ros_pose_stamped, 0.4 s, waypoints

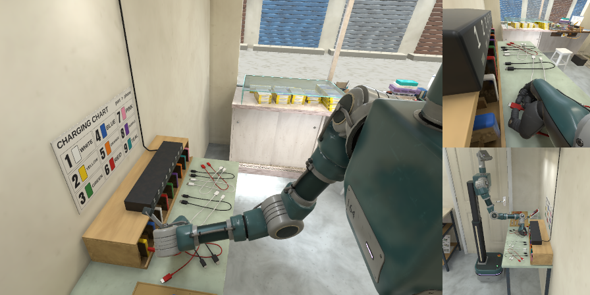R 517 -273 -4, 45 -27 -85, -50 -86 0, 3, tips 18 34 106, 18 59 108, 7 43 74, -10 40 66, -21 39 59. Base. Camera 291 280 731, 9 -84 -54, -99 -12 3
pose: {position: {x: 0.5175, y: -0.2730, z: -0.0035}, orientation: {x: 0.928, y: -0.251, z: 0.264, w: 0.073}}
gripper: {position: 0.0027}
thumb: {thumb_x: 0.0182, thumb_y: 0.0338, thumb_z: 0.1062}
index: {index_x: 0.0182, index_y: 0.0594, index_z: 0.1075}
middle: {middle_x: 0.0066, middle_y: 0.0435, middle_z: 0.0738}
ring: {ring_x: -0.0096, ring_y: 0.0397, ring_z: 0.0660}
little: {little_x: -0.0208, little_y: 0.0390, little_z: 0.0593}
base: {forward: 0.0000, left: 0.0000, turn_left: 0.000}

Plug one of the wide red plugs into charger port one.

pose: {position: {x: 0.5167, y: -0.2730, z: -0.0054}, orientation: {x: 0.929, y: -0.252, z: 0.263, w: 0.072}}
gripper: {position: 0.0000}
thumb: {thumb_x: 0.0182, thumb_y: 0.0410, thumb_z: 0.1031}
index: {index_x: 0.0193, index_y: 0.0509, index_z: 0.1044}
middle: {middle_x: 0.0066, middle_y: 0.0435, middle_z: 0.0708}
ring: {ring_x: -0.0096, ring_y: 0.0403, ring_z: 0.0629}
little: {little_x: -0.0208, little_y: 0.0390, little_z: 0.0573}
base: {forward: 0.0002, left: 0.0000, turn_left: 0.001}
